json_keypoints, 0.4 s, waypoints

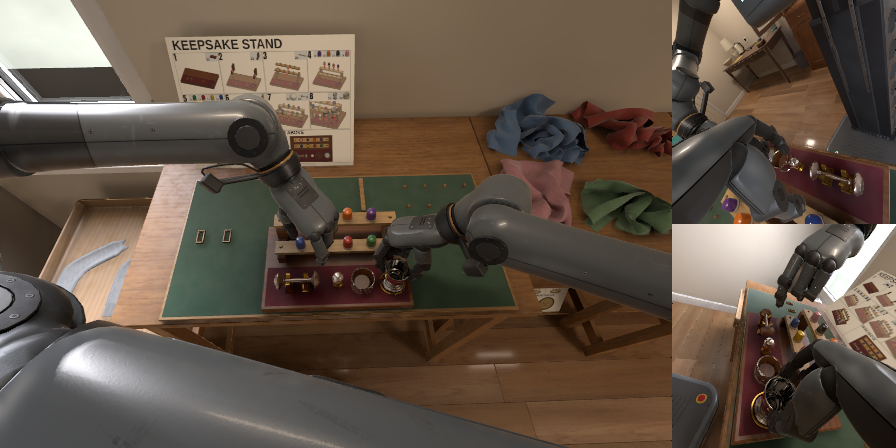R 381 -37 90, -22 0 -98, 22 97 -5, 23, tips 16 19 123, 26 71 125, 6 45 64, -13 42 57. L 359 126 152, 0 1 -100, 43 90 1, 36, tips 17 -10 124, 27 -82 125, 6 -43 75, -13 -40 66. Base. Head 14 58. Camera 117 16 636, 51 13 -85, 24 -97 0
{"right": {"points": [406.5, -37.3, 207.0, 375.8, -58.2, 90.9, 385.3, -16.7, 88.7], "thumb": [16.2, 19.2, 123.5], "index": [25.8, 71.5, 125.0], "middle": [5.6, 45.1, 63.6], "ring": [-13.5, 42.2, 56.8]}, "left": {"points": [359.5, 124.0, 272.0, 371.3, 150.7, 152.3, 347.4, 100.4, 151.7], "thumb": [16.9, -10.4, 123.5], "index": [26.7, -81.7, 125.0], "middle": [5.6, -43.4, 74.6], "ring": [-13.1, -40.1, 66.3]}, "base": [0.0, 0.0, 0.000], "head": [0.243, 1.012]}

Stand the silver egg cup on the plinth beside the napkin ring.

{"right": {"points": [406.2, -37.3, 201.3, 375.2, -59.9, 85.2, 385.7, -14.2, 83.0], "thumb": [16.2, 15.9, 123.6], "index": [25.8, 74.3, 125.0], "middle": [5.6, 45.2, 63.5], "ring": [-13.3, 41.4, 57.2]}, "left": {"points": [359.6, 124.1, 271.9, 371.4, 150.8, 152.2, 347.5, 100.5, 151.6], "thumb": [17.0, -9.8, 123.5], "index": [27.1, -81.5, 125.0], "middle": [5.6, -43.9, 74.0], "ring": [-13.4, -40.7, 65.6]}, "base": [0.0, 0.0, 0.001]}
